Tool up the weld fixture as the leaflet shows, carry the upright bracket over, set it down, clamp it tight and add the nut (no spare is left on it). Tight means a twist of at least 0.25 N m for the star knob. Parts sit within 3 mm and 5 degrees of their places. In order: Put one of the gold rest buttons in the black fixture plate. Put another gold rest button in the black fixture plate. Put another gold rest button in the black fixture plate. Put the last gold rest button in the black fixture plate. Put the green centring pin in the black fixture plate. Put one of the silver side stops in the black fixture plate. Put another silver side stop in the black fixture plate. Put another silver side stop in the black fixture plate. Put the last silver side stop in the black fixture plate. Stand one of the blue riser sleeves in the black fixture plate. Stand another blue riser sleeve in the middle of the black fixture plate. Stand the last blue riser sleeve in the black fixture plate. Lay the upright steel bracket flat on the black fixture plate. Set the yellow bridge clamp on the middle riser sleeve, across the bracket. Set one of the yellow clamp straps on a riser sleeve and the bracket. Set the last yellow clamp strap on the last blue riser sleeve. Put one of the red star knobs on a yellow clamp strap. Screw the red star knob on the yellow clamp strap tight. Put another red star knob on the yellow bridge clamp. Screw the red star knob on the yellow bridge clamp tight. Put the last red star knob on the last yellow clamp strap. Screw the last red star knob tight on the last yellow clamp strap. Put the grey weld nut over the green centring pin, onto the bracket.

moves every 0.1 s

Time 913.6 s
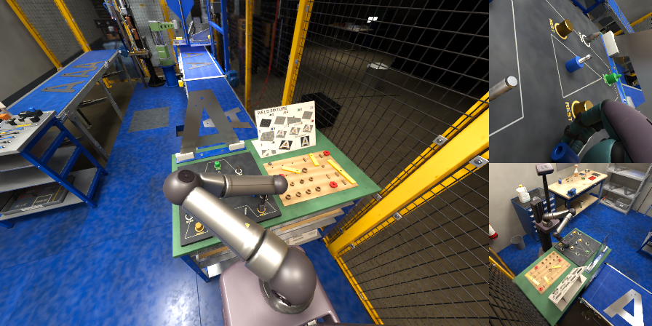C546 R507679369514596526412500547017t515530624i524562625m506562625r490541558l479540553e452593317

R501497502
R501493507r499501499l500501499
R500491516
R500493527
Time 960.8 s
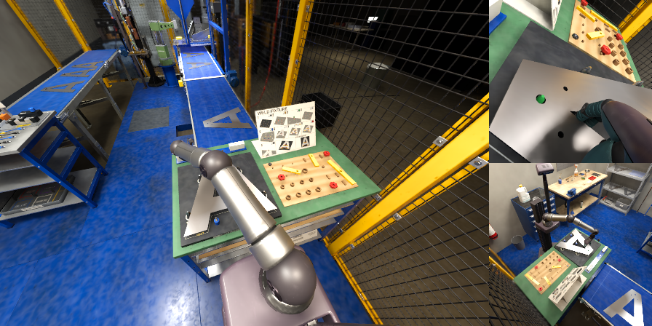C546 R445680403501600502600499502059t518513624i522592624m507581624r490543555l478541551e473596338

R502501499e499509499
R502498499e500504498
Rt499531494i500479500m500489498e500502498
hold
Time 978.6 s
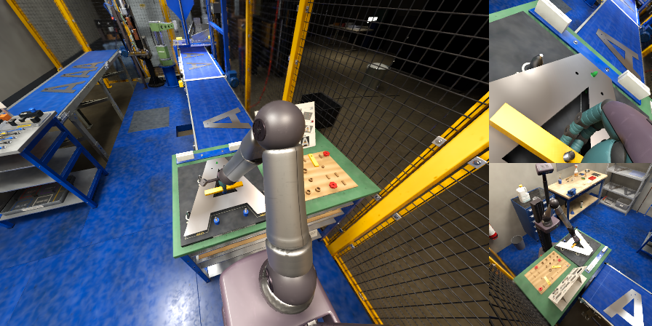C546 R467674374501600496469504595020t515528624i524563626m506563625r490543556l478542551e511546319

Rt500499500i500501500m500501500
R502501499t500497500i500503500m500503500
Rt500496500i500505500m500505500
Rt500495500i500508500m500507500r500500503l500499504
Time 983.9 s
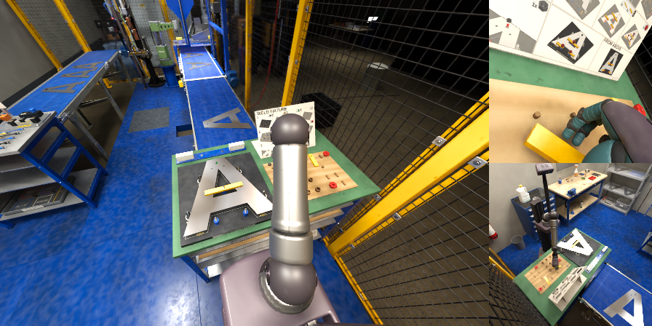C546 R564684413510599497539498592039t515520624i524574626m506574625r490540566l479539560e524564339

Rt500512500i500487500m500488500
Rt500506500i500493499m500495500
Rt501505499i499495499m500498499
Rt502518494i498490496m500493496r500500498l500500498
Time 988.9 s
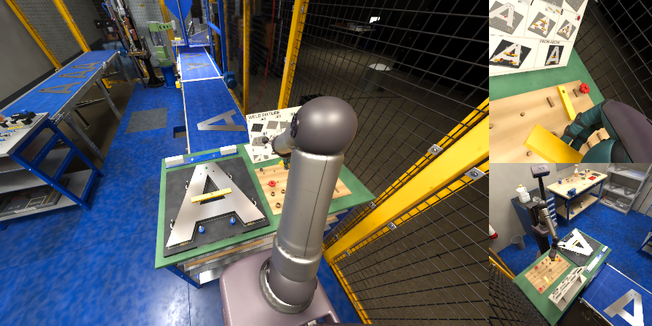C546 R550653392509599494569499573020t515529624i523564626m506564625r490543556l478541551e527540309

R460500473500489501500
R450500466500486501500
R444501461500484502500
R442501460500483502500
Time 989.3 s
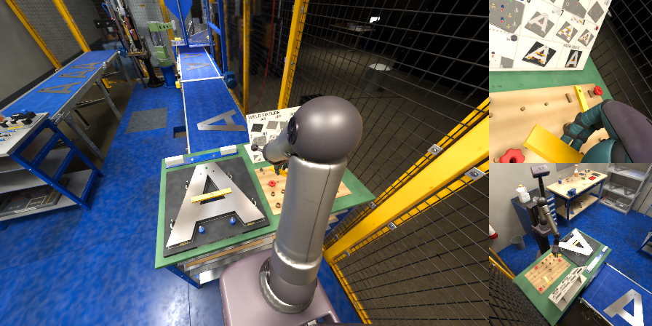C546 R536653382508600495558499582020t515529624i523564626m506564625r490543556l478541551e523536301

R442502459500483502500
R441501460500483502500
R442502460500484502500
R442501460500484502500
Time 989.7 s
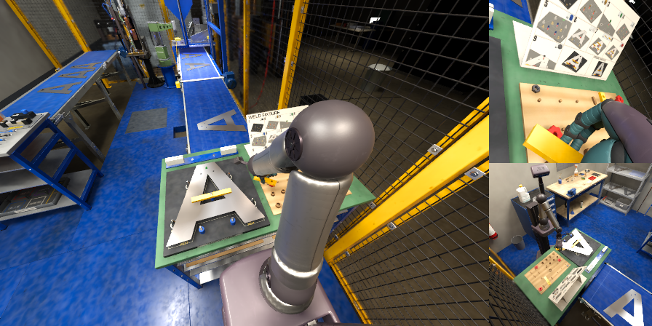C546 R516654370507600497541500591020t515529624i523564626m506564625r490543556l478541551e520533292

R442501459500484502500
R442501459500483502500
R442502460500483502500
R442502460500483502500
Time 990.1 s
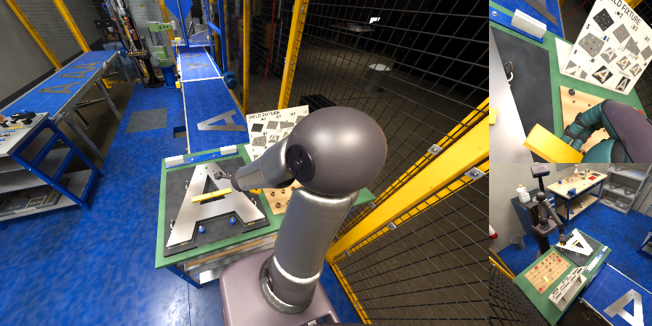C546 R497654357506600499523500597020t515529624i523564626m506564625r490543556l478541551e519532285

R442502460500483502500
R442502460500483502500
R442501460500484502500
R442501460499484502500
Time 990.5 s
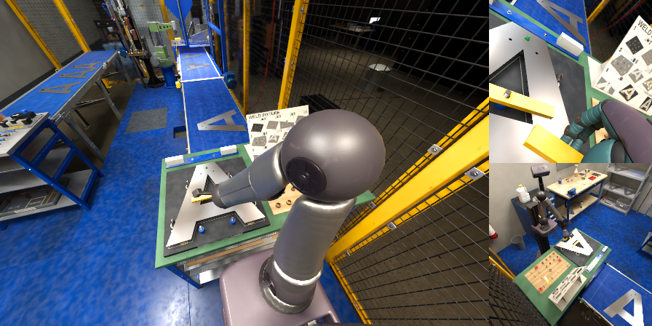C546 R477655344504600500504500600020t515529624i523564626m506564625r490543556l478541551e517532284

R442501460499484502500
R442502460499483502500
R441502460500483502500
R442503461500483502500
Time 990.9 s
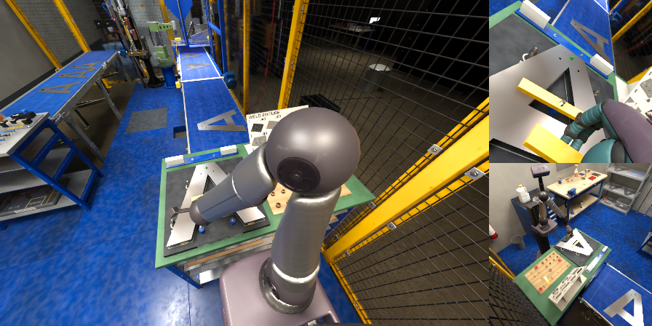C546 R458656331503600500486500599020t515529624i523564626m506564625r490543556l478541551e512533287

R445508463500484502500
R452515466500486502500
R466522476500490502500
R480526485t502527491i498485495
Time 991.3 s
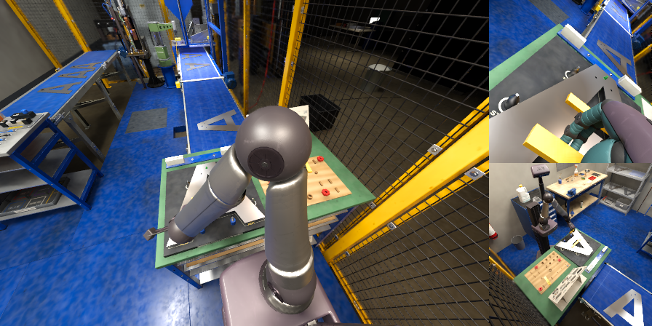C546 R441660320501600501470499595020t515529624i523564626m506564625r490543556l478541551e502536294

R492520493
hold
hold
Rt502525491i498486495m499489495
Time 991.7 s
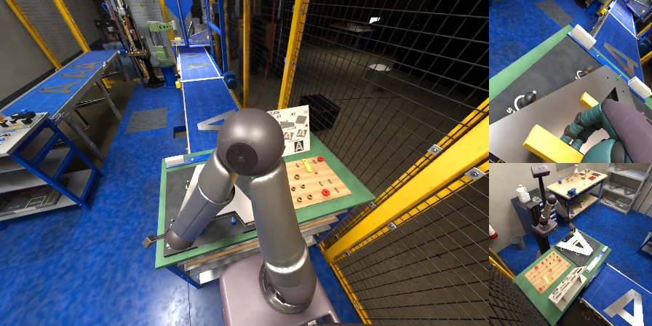C546 R439666319500600501468499595020t515528625i524563626m506564625r490543556l478541551e497539298

hold
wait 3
R502499500
Rt503526490
hold
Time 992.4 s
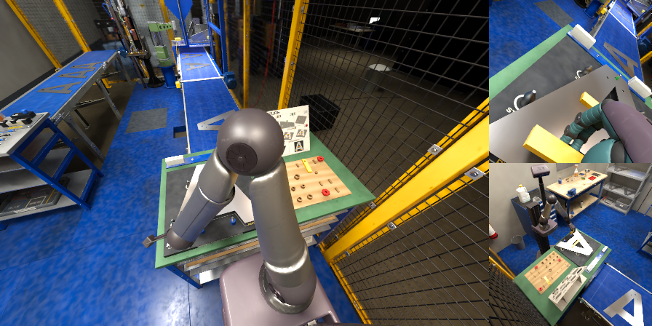C546 R439666319500600501468499595020t514528624i524563626m506564625r490543556l478541551e497539299

R502498500
hold
Rt503528489i498485494m500487494
Rt503529489
R501501499i498484494
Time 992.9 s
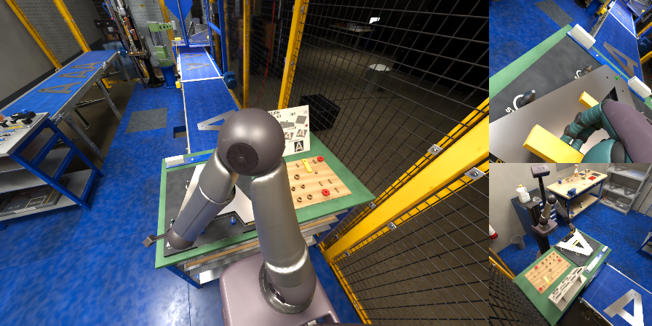C546 R439666319500600501468499595020t514529624i524563625m506564625r490543556l478541551e497539298

R501506500t504530488m499486494
R501511500t504531488
R501513500
R501511499
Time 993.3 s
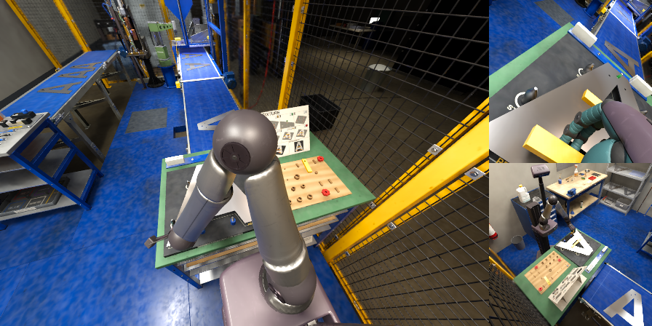C546 R439669319500600501468499595020t514529624i524563625m506564625r490543556l478541551e494541301

hold
R501502499t504530488
hold
hold
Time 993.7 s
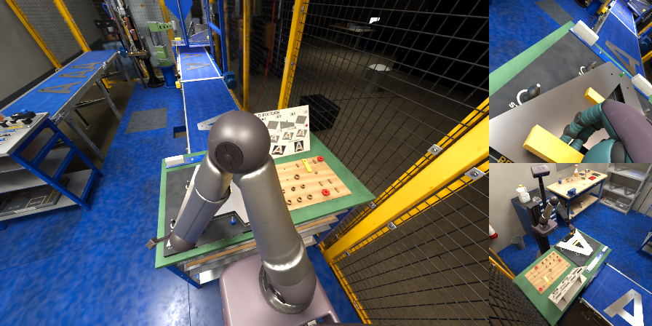C546 R439671319500600501468499595020t514529624i524563625m506564625r490543556l478541551e493542302

hold
R501504500
R501508500
R501511500
R501510499
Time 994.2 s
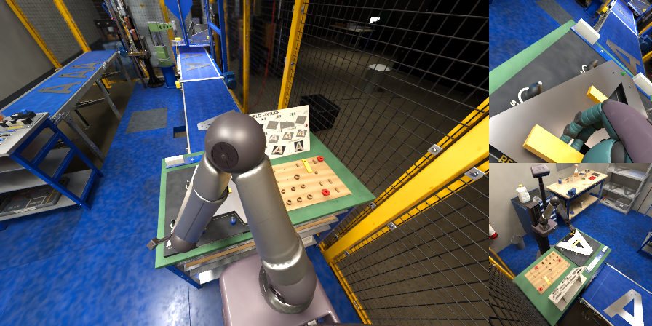C546 R439673319500600501468499595020t514529624i524563625m506564625r490543556l478541551e490543303

R501507499
hold
hold
hold
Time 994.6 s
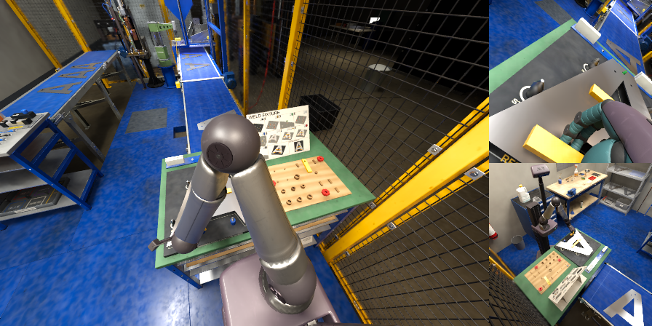C546 R439674319500600501469499595020t514528624i524563625m506564625r490543556l478541551e489544305

R502502499t504523493i498489497m500490496
Rt501508498i499496499m500496499
Rt500499500i500501500m500501500
Rt500497500i500503500m500503500
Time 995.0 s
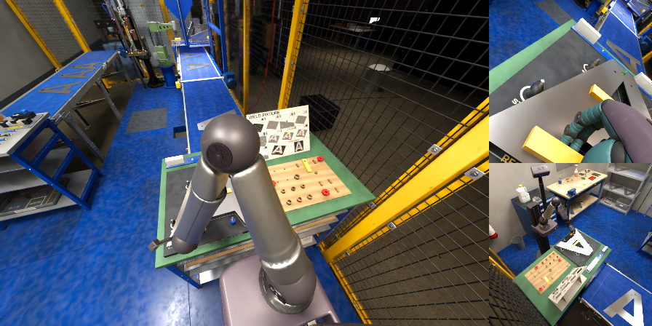C546 R439674319500600501468499595023t514526625i524563625m506564625r490543556l478541551e489544305

Rt500496500i500506500m500506500
Rt501496499i500509500m500508500r500500503l500499504
Rt501498500i500510501m500508501r500499504l500499503
Ri500509501m500506501r500498507l501498506
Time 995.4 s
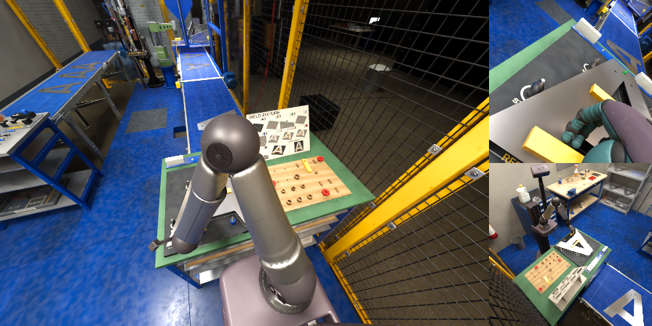C546 R439675319500600501468499595033t515522624i524569625m506571625r490542559l478541554e489545305

R501499500t500496500i500512500m500509500r500499504l501500503
R501488500i500511500m500509500r500501503l500500503
R502474501499501500500t500497500i500508500m500507500r500500502l500500502
R505457503500502500500i500499500m500499500r500499503
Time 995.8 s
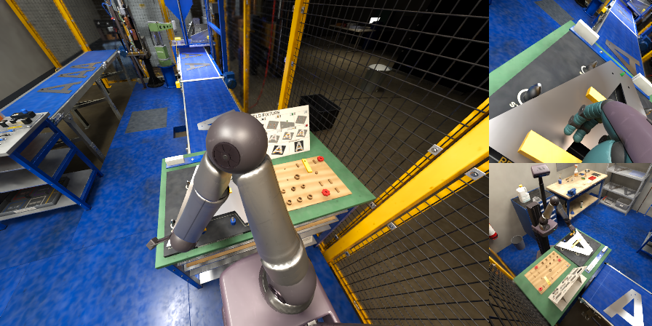C546 R439670319500600501469499595047t515518624i524581625m506580625r490541564l478540558e492542302

R512450506500504500500i500495500m500496500
R527460516500509500500m500496500l501500501
R543476527500514500500
R555489537500518500500m500499500
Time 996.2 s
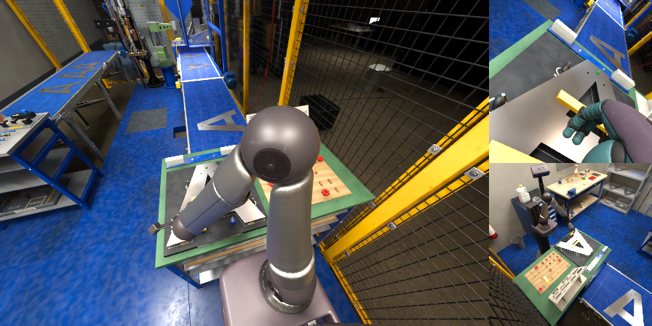C546 R446659324500600501477499597043t515518624i524576625m506576625r490540566l479540559e506535292

R560495541500519500500
R561497541500520500500
R562498541500520500500
R562498541500520500500
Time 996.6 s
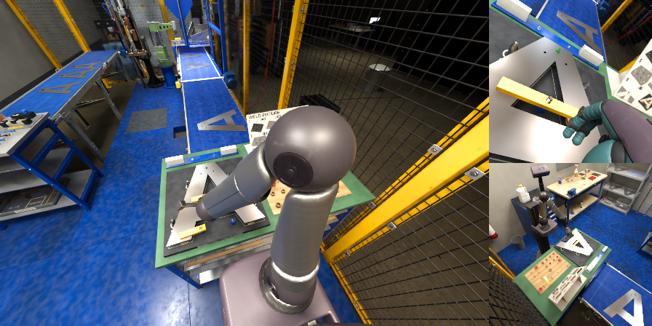C546 R468657339500600500501500600043t515518624i524576625m506576625r490540566l479540559e513533288

R563498541500520500500
R562498542500521500500
R562498541500521500500
R562498542500521500500
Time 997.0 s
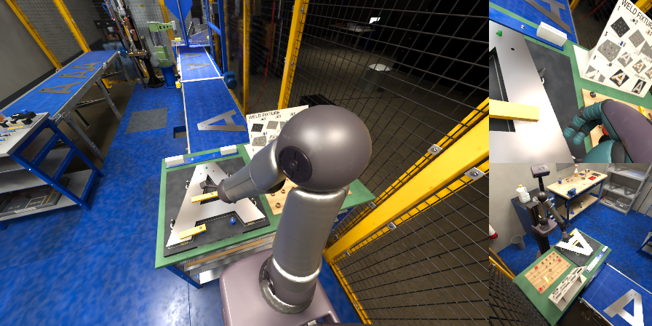C546 R487657353499600500525500597043t515518624i524576625m506576625r490540566l479540559e516532287

R562498541501520499500
R562498541501520499500
R562498541501520499500
R562498541500521500500
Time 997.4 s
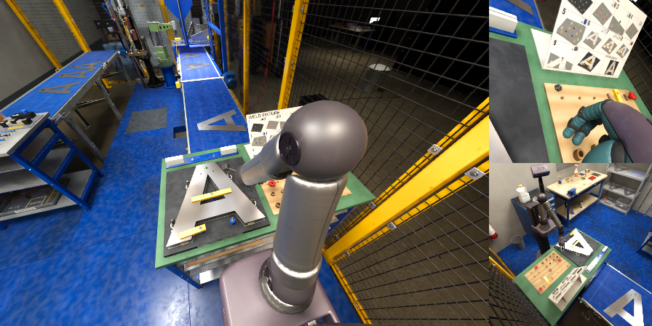C546 R505656365500600500543500590043t515518624i524576625m506576625r490540566l479540559e518533292

R563498541500521500500
R562498541500520500500
R562497542501520500500
R562497542501520499500
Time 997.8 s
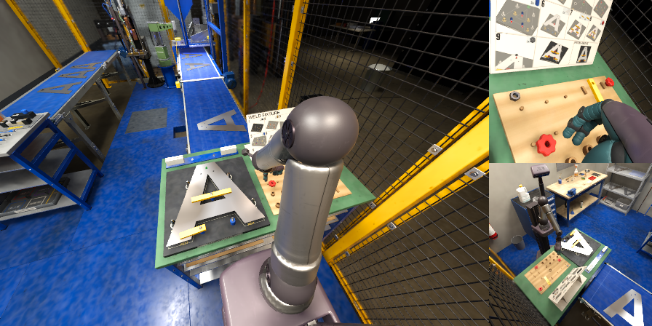C546 R527656380500600500565500576043t515518624i524576625m506576625r490540566l479540559e521536300

R562498541501520499500
R562498541500520500500
R562498541500521500500
R562498541500521500500
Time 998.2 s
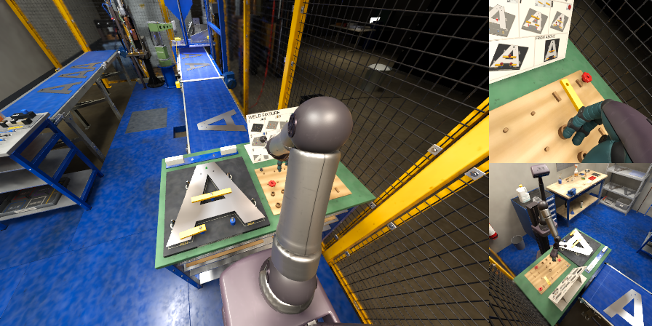C546 R547655394500600500581500559043t515518624i524576625m506576625r490540566l479540559e526541311

R561498540501520500500e517523535
R561498540501520500500
R561498541501520499500
R561498541500520499500
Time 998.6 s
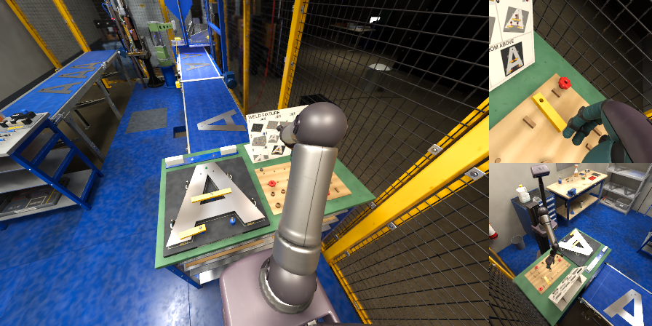C546 R567655408500600500592500539043t515518624i524576625m506576625r490540566l479540559e533548322

R561499541500520500500
R558506539500519500500
R553516535501518500500
R541531527501514500500e515549536
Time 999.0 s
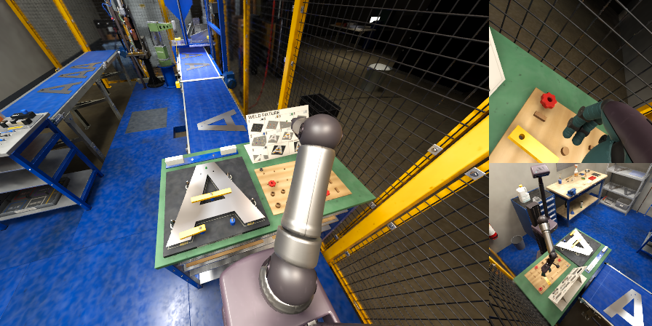C546 R585658420499600500598501518043t515518624i524576625m506576625r490540566l479540559e541562335

R529542518501510499500
R515545510
R507540504
R502526501
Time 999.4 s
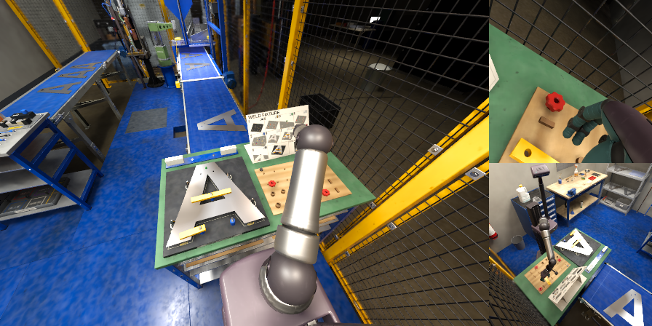C546 R591672424500600500599500512043t515518624i524576625m506576625r490540566l479540559e544575343

R500513499
hold
hold
hold
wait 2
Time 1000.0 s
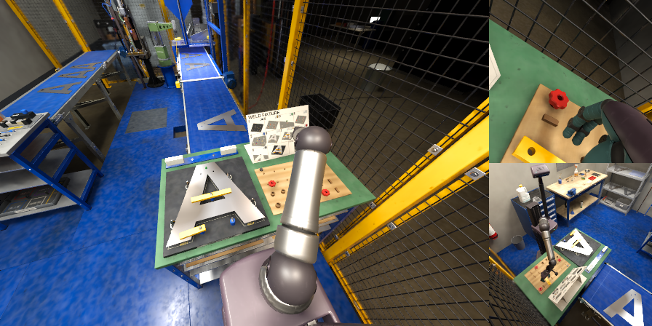C546 R591674424500600500599500512043t515518624i524576625m506576625r490540566l479540559e544577344

hold
R498499498
hold
hold
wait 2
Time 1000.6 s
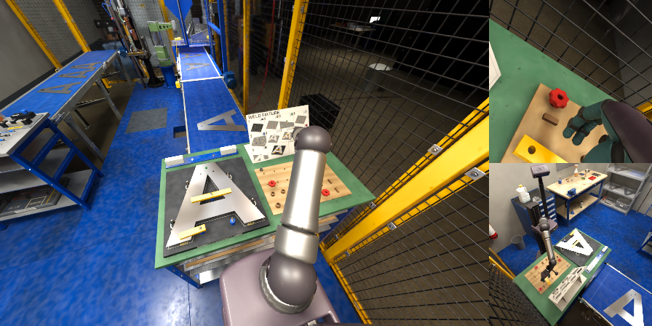C546 R591674424500600500599500512043t515518624i524576625m506576625r490540566l479540559e544577344

R500511499
R500523498
R500532498
R500530499
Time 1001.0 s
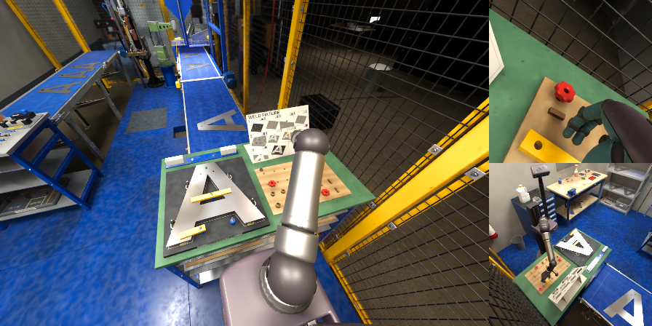C546 R591681424500600500599500512043t515518624i524576625m506576625r490540566l479540559e544580346

R500521499
hold
hold
Rt501506500i500495500m500495500
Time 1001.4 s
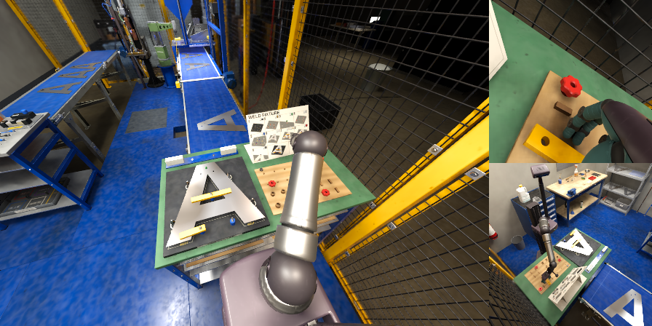C546 R591685424500600500599500512043t515518624i524576625m506576625r490540566l479540559e544583347

Rt500512500i500489500m500489500
Ri500489500m500489500
Rt500512499i500490500m500490500
Rt501506498i499499499m500499499r500500499
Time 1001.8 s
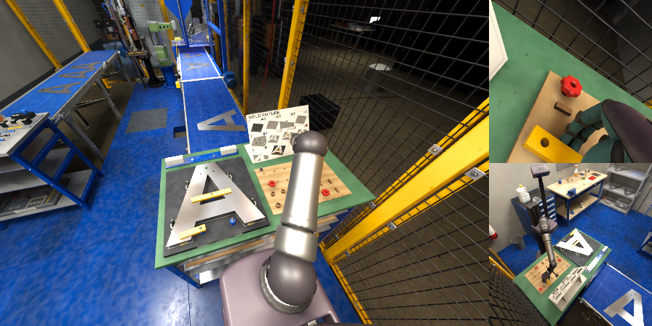C546 R591685424500600501599500512023t514527625i524564625m506564626r490540566l479540559e545583347

Rt502518494i499495498m500495497r500500497l500500498
Rt504530488i498489496m499489494
Rt504529488i498487496m499487494r500500497l501500497
Rt503530488i498484495m499485494r500500497
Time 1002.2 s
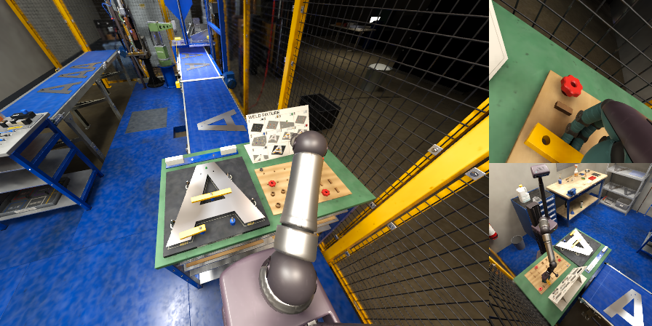C546 R591685424500600500599500512020t515530623i523565625m506565624r490540563l479540556e544583347

Rl501501498
Rr500500497l500500498
Rm500485494l500500498
Rr500501497l500500498
hold
Rr500501498l500501498
R500495499
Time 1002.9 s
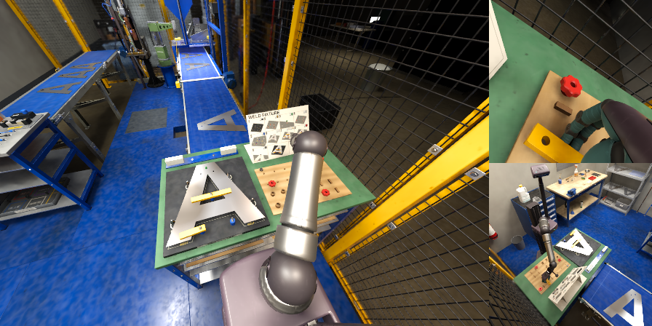C546 R591685424500600500599500512020t515530624i523565625m506565625r490541558l478540553e544583347

R500486499
R500472499r500501499l500501499e497485494
R500457499e497477490
R499447499500500500500e497474487
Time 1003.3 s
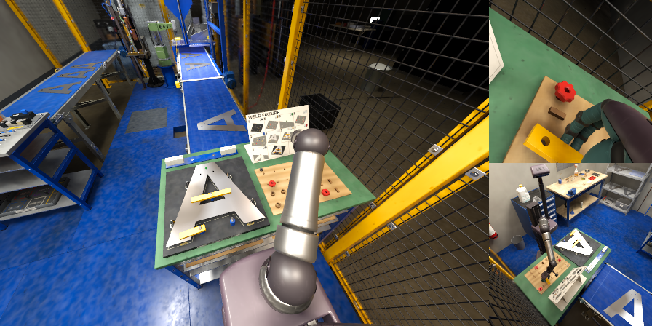C546 R591681424500600500599500512020t515530624i523565625m506565625r490542557l478542551e544579345

R499442499r500501499e498473485
R499445498
R499454498
R499467499
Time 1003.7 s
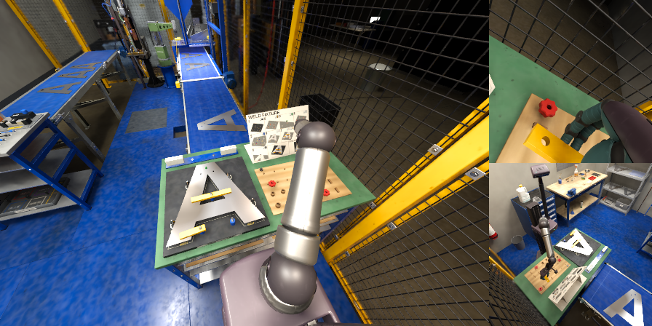C546 R591662424500600500599500512020t515530624i523565625m506565625r490543556l478542551e543570340

R499481499
hold
R500496499
hold
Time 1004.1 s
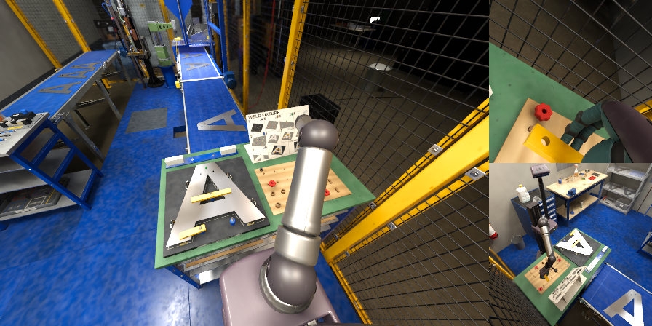C546 R591657424500600500599500512020t515530624i523565625m506565625r490543556l478542551e543569339

hold
R499497499
R499493499e499495501
R499486499e499489501
R500479499e499481501
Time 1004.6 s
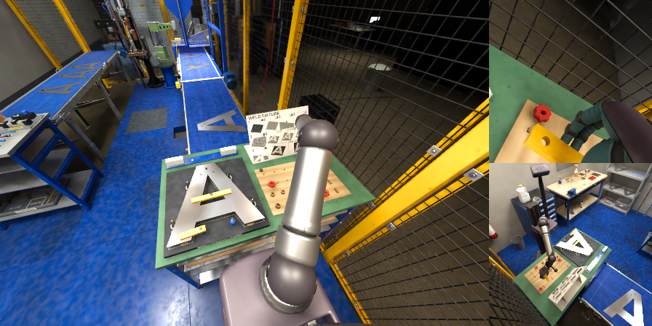C546 R591657424500600500599500512020t515530624i523565625m506565625r490543556l478542551e543569339

R500473499e500476500
R500466499e500472499
R500465498e500471499
R500467498t502529488m499485493e500472499
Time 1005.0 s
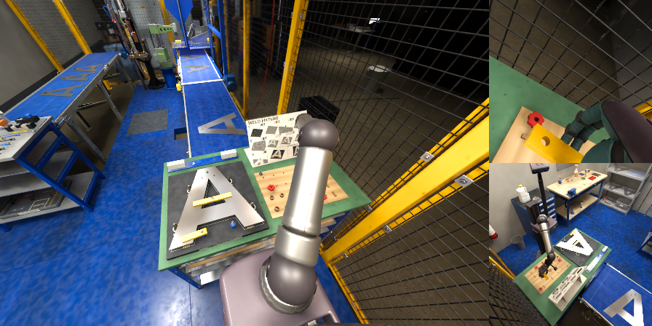C546 R591656424500600500599500512020t515530624i523565625m506565625r490543556l478542551e543568339

R499470498e500473500
R499471499e500474501
R499472499e500474501
R499472499e500474501
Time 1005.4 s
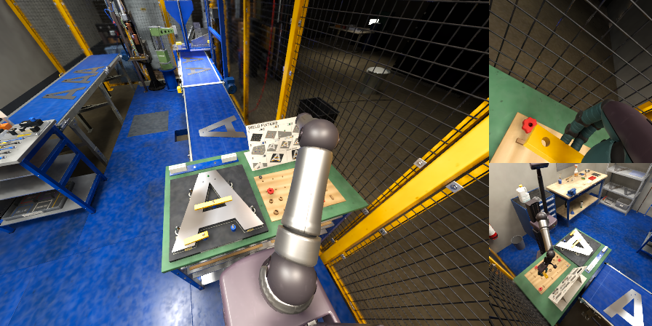C546 R591655424500600500599500512020t514530624i523565625m506565625r490543556l478542551e543569338

R500472498e500474501
R500472498e500474501
R500472498e500474501
R499471499e500474501
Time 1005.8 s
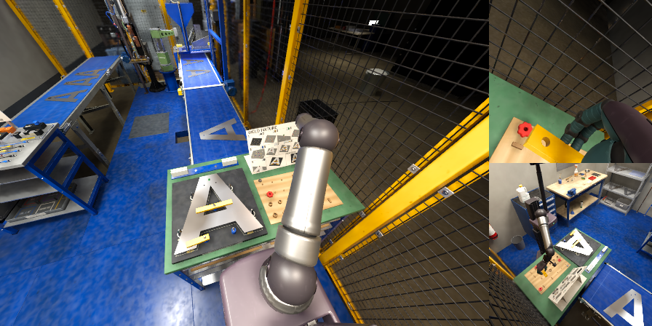C546 R591656424500600500599500512020t514530624i523565625m506565625r490543556l478542551e543569338

R499471499e500474501
R499471499e500474501
R500472498e500474501
R500472498e500474501
